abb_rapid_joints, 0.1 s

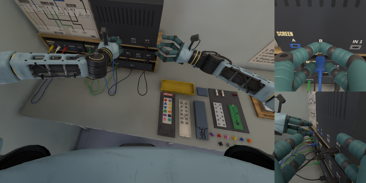R joints 49 62 -66 102 3 29 154, 544 -107 1081, 44 90 5, 90 -44 0, 49, tips 19 -33 131, 19 33 131, -19 33 131, -19 -33 131. L joints 89 46 -106 120 4 -65 -172, 591 107 1060, 94 -13 -31, -14 -99 -1, 0, tips 19 4 129, 19 -5 130, -19 -13 131, -19 14 131. Torso joints 733. Base. Head 0 60. Camera 120 -1 1415, 49 0 -87, 0 -100 0
T_ROB_R: MoveAbsJ [48.6,61.8,-66.1,102.0,3.2,28.7,154.3], vmax, fine, tool0;
T_ROB_R: g_MoveTo 49.3;
T_ROB_R: Set_thumb [18.6,-32.9,131.2];
T_ROB_R: Set_index [18.6,32.5,131.0];
T_ROB_R: Set_middle [-18.6,32.7,131.2];
T_ROB_R: Set_ring [-18.6,-32.6,130.9];
T_ROB_L: MoveAbsJ [89.0,45.7,-106.3,120.1,4.0,-65.1,-172.5], vmax, fine, tool0;
T_ROB_L: g_MoveTo 0.0;
T_ROB_L: Set_thumb [18.5,4.2,129.3];
T_ROB_L: Set_index [18.6,-5.3,129.9];
T_ROB_L: Set_middle [-18.6,-12.7,131.4];
T_ROB_L: Set_ring [-18.6,13.6,131.1];
Set_torso [732.5];
Set_base [0.0,0.0,0.0];
Set_head [0.1,60.3];

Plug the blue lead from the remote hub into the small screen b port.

T_ROB_R: MoveAbsJ [48.3,61.7,-66.0,101.8,3.3,28.9,154.1], vmax, fine, tool0;
T_ROB_R: g_MoveTo 49.4;
T_ROB_R: Set_thumb [18.6,-32.6,131.2];
T_ROB_R: Set_index [18.6,32.0,131.0];
T_ROB_R: Set_middle [-18.6,32.4,131.2];
T_ROB_R: Set_ring [-18.6,-32.5,130.9];
T_ROB_L: MoveAbsJ [91.7,41.7,-107.4,114.5,9.3,-63.8,-172.7], vmax, fine, tool0;
T_ROB_L: g_MoveTo 0.3;
T_ROB_L: Set_thumb [18.5,-15.1,117.9];
T_ROB_L: Set_index [18.6,24.6,108.0];
T_ROB_L: Set_middle [-18.6,23.7,107.5];
T_ROB_L: Set_ring [-18.6,-21.4,109.1];
Set_torso [734.7];
Set_base [0.1,-0.1,0.0];
